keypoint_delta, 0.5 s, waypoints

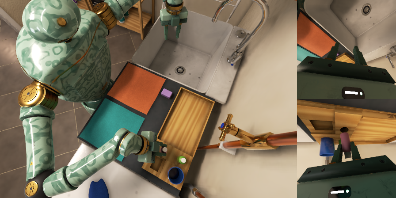R 44 655 14, 66 74 -11, 11 4 99, 25. L 98 556 535, 3 98 -18, 99 0 14, 45. Base. Camera 745, -3 94 35, 100 3 0

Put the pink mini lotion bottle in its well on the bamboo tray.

R501519498509492507511488493 L499500500502500500502500500 B500500500
